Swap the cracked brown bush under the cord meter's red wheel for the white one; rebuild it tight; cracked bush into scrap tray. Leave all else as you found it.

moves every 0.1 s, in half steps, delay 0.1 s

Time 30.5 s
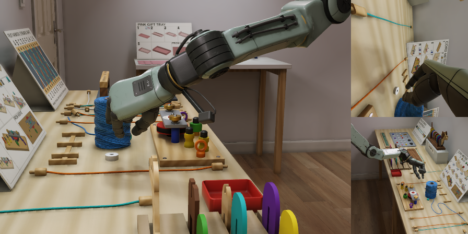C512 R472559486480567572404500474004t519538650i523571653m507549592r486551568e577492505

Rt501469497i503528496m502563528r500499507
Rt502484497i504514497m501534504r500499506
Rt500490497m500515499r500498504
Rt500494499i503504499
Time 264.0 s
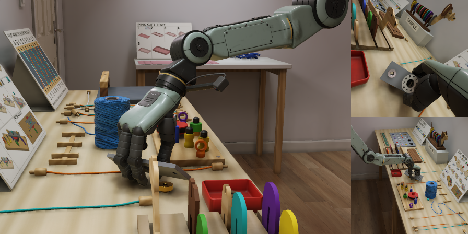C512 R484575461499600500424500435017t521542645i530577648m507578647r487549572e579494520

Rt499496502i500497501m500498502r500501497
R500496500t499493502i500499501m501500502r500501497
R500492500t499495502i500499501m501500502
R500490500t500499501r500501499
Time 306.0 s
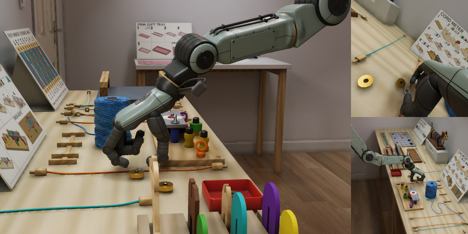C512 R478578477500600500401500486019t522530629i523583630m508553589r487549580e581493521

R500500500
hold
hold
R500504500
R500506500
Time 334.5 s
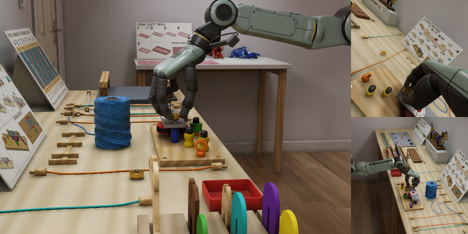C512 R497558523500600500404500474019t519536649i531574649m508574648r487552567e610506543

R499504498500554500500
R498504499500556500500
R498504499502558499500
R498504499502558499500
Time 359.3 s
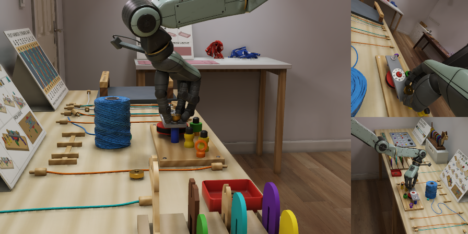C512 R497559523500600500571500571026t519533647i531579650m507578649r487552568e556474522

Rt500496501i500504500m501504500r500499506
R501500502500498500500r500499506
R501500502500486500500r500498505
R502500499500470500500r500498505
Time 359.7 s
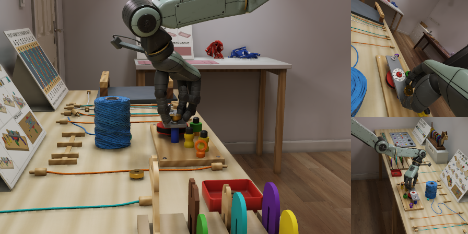C512 R497559523500600500569500572037t519528649i531584650m508584649r487550576e556474522

R502500499500454500500
R500500500500442500500
R500500500500432500500
R500502500501426502500
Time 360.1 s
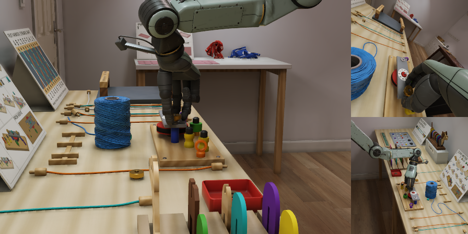C512 R497559523501600500537500593037t519528649i531584650m508584649r487548579e567484522

R502502499501424502500
R502502499501420502500
R502502499501418502500
R500500500501418502500
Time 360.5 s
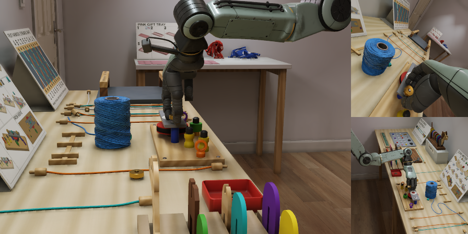C512 R497560523501600500477500597037t519528649i531584650m508584649r487548579e585496526

R500500500501420502500
R500500500501424502500
R500500500499430502500
R500500500499434502500
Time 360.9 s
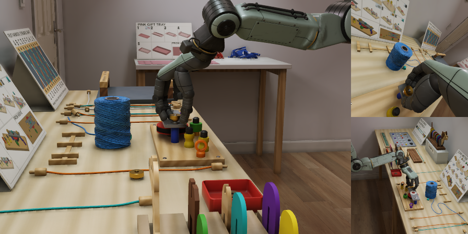C512 R497559523501600501426500567037t519528649i531584650m508584649r487548579e601504534

R500502500499436502500
R500502500498440501500
R498500501498444501500
R498500501498446501500
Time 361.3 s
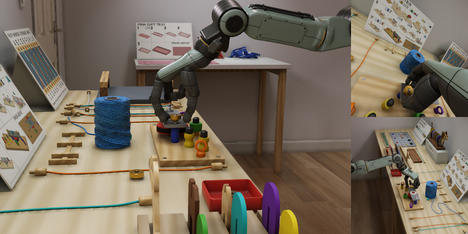C512 R497559523501600501405500531037t519528649i531584650m508584649r487548579e610506539

R500500500498446501500
R500500500498448501500
R498500501498448501500
R498500501498446501500
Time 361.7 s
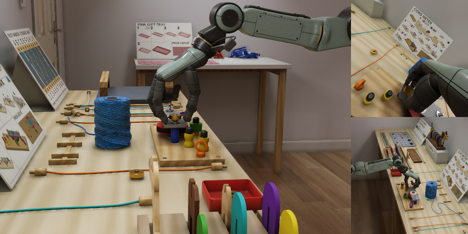C512 R497559523500600501401500484037t519528649i531584650m508584649r487548579e612506542

R498500501498444501500
R500500500498444501500
R498500501500442500500
R499500502499440498500
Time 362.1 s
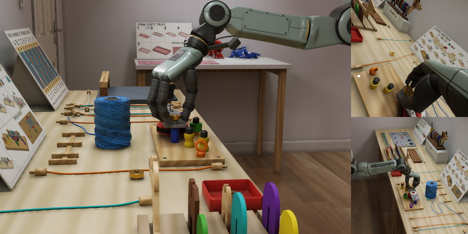C512 R497559523499600501417499444037t519528649i531584650m508584649r487548579e607506544

R500500500499436498500
R500500500499432498500
R498500501499430498500
R498500501499424498500
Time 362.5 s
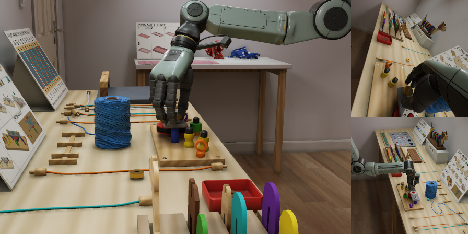C512 R497560523499600500449500414037t519528649i531584650m508584649r487548579e594502546

R500500500499420498500
R500500500499420498500
R501498502501422498500
R501498502501424498500
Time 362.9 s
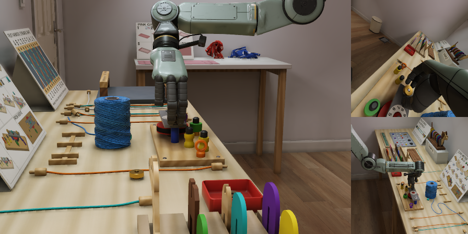C512 R497560523498600499514499401037t519528649i531584650m508584649r487548579e575493548

R502498499501430498500
R502498499501436498500
R502498499501450498500
R500498500501464498500
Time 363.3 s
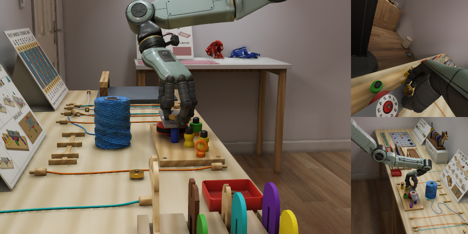C512 R497559523499600499562499421037t519528649i531584650m508584649r487548579e558480545

R500498500501480498500
R500498500
hold
hold
Rt500501500i500499500m500499500
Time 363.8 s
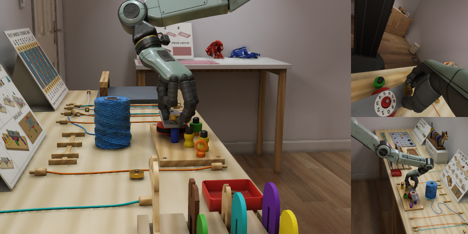C512 R497559523500600499571499429037t519528649i531584650m508584649r487548579e552473543

Rt500505500i500496500m500496500
Rt500508500i500492500m500493500
Rt500509500i500490500m500490500
Rt501505499i499498500m500498500
Rt501512496i499496498m500496498r500500497
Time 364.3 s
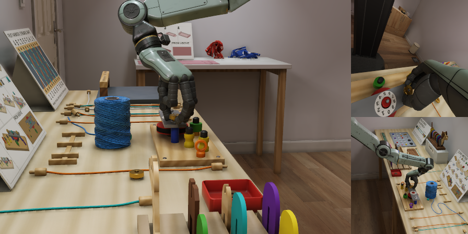C512 R497559523501600499571499429024t519534649i531577650m508577650r487548579e552473543

Rt502521493i498493497m500493496r500500496
Rt502523493i499490497m499491496
Rt503523493i499489497m499491497r500500497
Rm499490497r500500497
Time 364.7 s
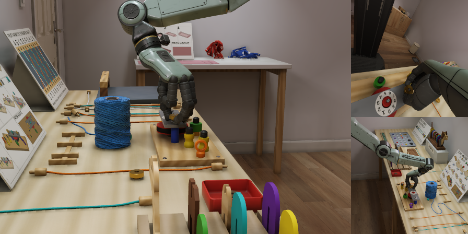C512 R497560523501600499571499429020t519537648i531576649m508576649r487548576e552473543

Ri498489497m500491497r500500497
Rr500501497
Rr500501497
hold
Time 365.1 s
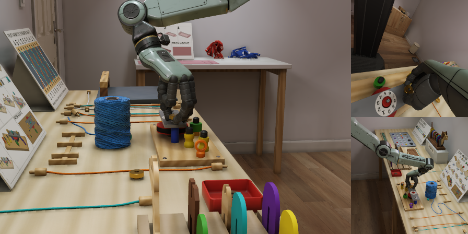C512 R497560523501600499571499429019t519537648i531575649m507575649r487549572e552473543

R501500498500510500500r500501497
R501500498500524500500
R501500498501540502500
R501500498501552502500r499502498
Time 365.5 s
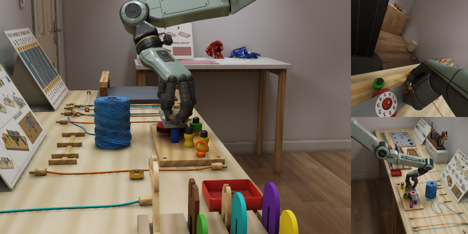C512 R497560523501600500567499425019t519537648i531575649m507575649r487550569e555476544

R501500498498564501500
R501500498498572501500
R501500498500578500500
R501500498500582500500
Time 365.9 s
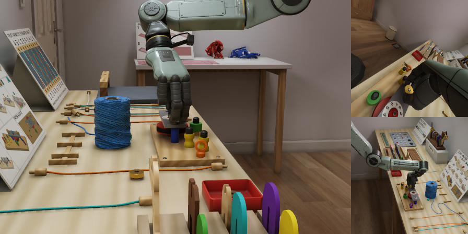C512 R497560523500600500522500403019t519537648i531575649m507574649r486552567e570489547

R501500498501584502500
R499502498501582502500
R499502496499578502500
R499502496499572502500
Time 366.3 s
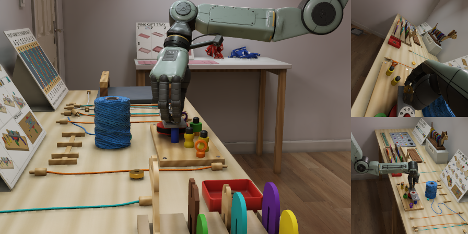C512 R497560523501600500460500408019t519537648i531575649m507574649r486552567e589500547

R499500498501568502500
R499500496501566502500
R499502496501560502500
R498500499501556502500
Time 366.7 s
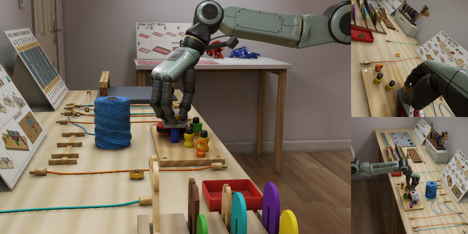C512 R497560523500600500419500441019t519537648i531575649m507574649r486552567e604505545

R498500499501556502500
R498500499502554501500
R498500499502554499500
R498500499500554500500
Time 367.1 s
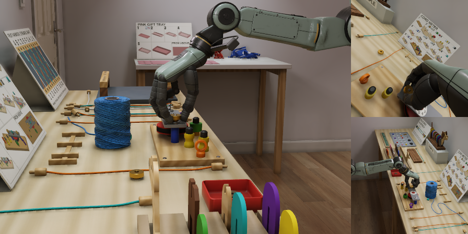C512 R497560523500600500402500480019t519537648i531575649m507574649r486552567e611506542

R498500499501552502500
R498502499502554501500
R498500499502556499500t502523492m500493497
R498500499500558500500
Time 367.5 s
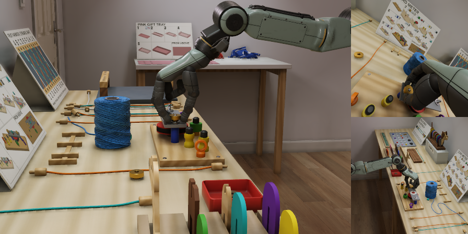C512 R497560523500600500402500521019t519537648i531575649m507574649r486552567e612506540

R498502501500560500500
R498502501502564499500
R496500501502570499500
R496500501501574498500
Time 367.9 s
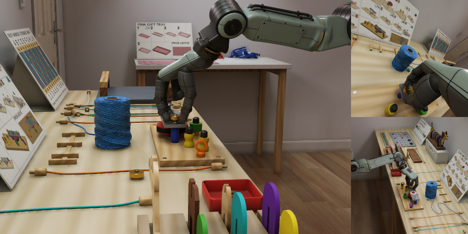C512 R497560523500600500418500558018t518537648i531575649m507575649r486552567e605505536

R496500501501578498500
R498500501501582498500
R499500502501584498500
R499502502499582498500
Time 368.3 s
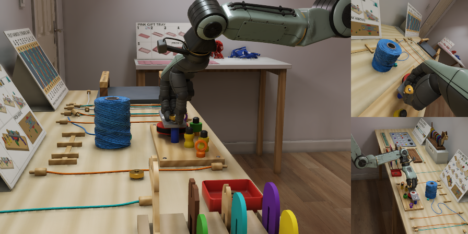C512 R497560523500600500471500596018t518538648i531575649m507575649r486552567e590499528

R499500502499580498500
R499500502501578498500t505522493
R499500502501574498500
R501500504499564498500
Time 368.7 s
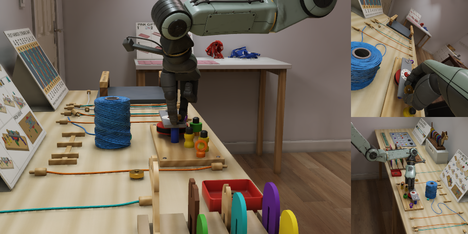C512 R497560523500600501532500595018t517538648i531575649m507575649r486552567e571487522

R501500504498552499500
R501500502499540498500
R501500502499526498500
hold
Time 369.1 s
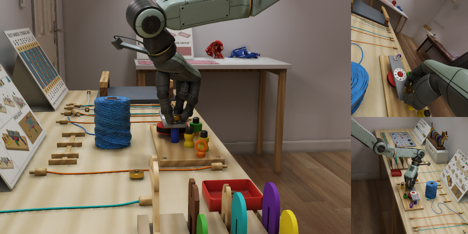C512 R497560523500600501567499574018t518538648i531575649m507575649r486552567e557475521

hold
Rt504517495i498492497m500494498
Rt501506498i499497499m500498499
Rt500499500i500501500m500501500
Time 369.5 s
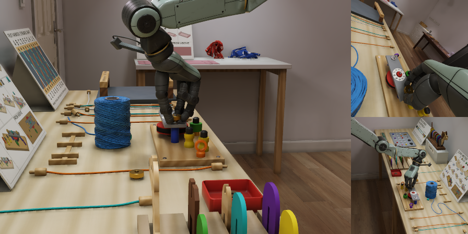C512 R497560523500600500570499571019t518538648i531575649m507575649r486552567e556473521

hold
Ri500501500m500501500
Rt500500499i500501500m500501500
Rt500498500i500503500m500503500
Rt501494500i500507500m500507500r500498504
Rt501493501m501507501r500499506
